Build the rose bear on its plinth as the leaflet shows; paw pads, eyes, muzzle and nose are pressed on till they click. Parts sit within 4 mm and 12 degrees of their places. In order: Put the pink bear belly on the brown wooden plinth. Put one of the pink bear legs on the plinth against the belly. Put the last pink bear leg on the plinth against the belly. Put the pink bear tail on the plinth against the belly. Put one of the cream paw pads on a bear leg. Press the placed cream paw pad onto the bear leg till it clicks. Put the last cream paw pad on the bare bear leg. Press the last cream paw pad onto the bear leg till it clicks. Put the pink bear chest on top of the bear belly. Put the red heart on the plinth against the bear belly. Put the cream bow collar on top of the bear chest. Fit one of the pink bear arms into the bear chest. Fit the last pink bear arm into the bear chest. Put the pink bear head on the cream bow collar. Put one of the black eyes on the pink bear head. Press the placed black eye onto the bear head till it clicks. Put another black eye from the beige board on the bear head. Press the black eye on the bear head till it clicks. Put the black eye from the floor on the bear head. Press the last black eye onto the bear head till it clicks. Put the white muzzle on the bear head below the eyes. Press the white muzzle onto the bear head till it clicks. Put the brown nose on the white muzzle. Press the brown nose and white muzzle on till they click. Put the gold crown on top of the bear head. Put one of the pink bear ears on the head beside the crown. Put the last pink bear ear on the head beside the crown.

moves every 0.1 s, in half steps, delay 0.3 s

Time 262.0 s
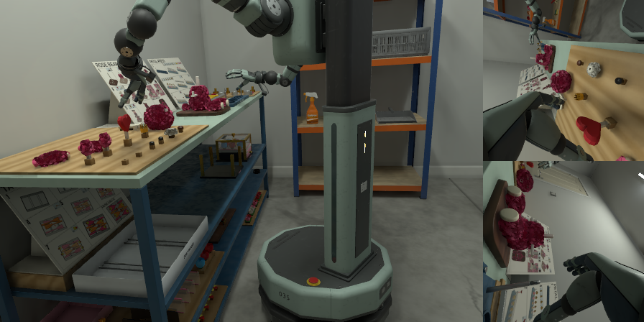C516 R487532713410537523457433440081t513489603i518589604m503589605r489590602e580492690 L417527513451586511479500402081t513511603i520410604m505409605r491466566e463437508

L496508501t500495501m500505500
L492516502i500506501m500505500
L489524505t500496500m500505500
L487528505t500497500i500502500m500501500
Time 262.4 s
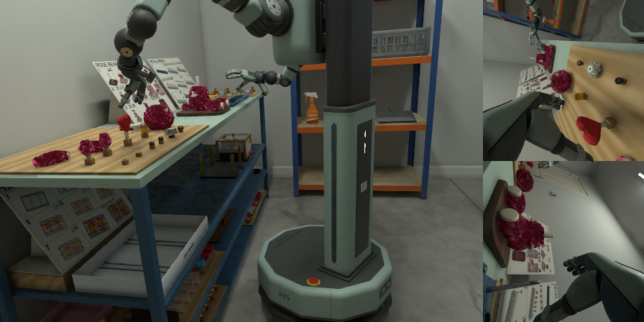C516 R487532713410537523457433440081t513489603i518589604m503589605r489590602e580492690 L417528513451586511479500402081t513510603i520412604m505411605r492466557e463437508

L486530503t500492502i500504501m500503501r500500499
L486526503t500498500i500501500m500501500r500499500
L490518502i500499500m500502500
L494512501t500502499
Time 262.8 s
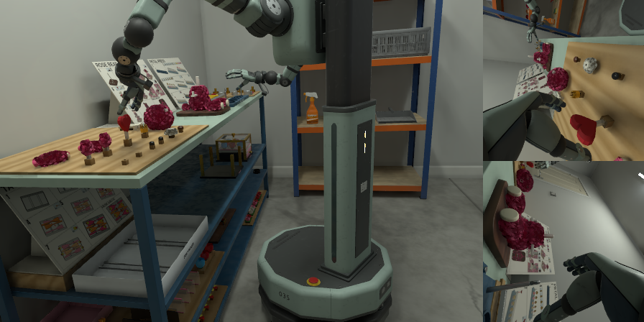C516 R487532713410537523457433440081t513489603i518589604m503589605r489590602e580492690 L414533514451586511479500402074t513504604i520419605m505417605r492466556e462441507

L497508503
L500504502i500499500r500501500
L502500500
hold
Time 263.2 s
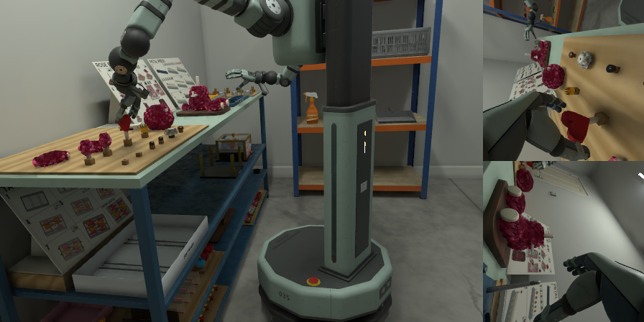C516 R487532713410537523457433440081t513489603i518589604m503589605r489590602e580492690 L411538514451586511479500402071t513502604i520419606m505418605r492466556e461446505

hold
Lt500498500i500501500m500501500
Lt500494500i500504500m500505500
L504500499i500504500
Lt500495500i500504500m500505500
Lt500495500i500504500m500505500
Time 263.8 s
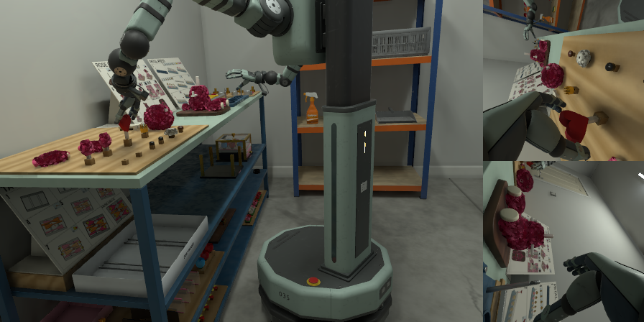C516 R487532713410537523457433440081t513489603i518589604m503589605r489590602e580492690 L411539515451586511479500402070t513502604i520419606m505419605r492467556e460446505

L502498500t500495500i500504500m500505500
Lt500495500i500504500m500505500
Lt500495500i500504500m500505500
Lt499500500i500504500m500499500
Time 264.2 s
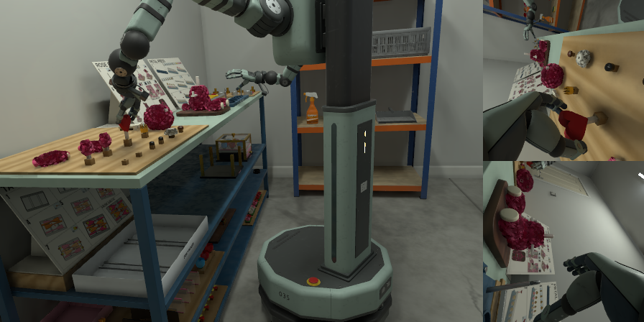C516 R487532713410537523457433440081t513489603i518589604m503589605r489590602e580492690 L411539515451586511479500402058t513495604i520424606m505425605r492467556e460446505

Li500504500m500499500
Lt500494500i500501500m500503500
Lt501486499i500504500m500507499r500500498
Lt502481498i499506499m500510498
Lm500510498r500500497
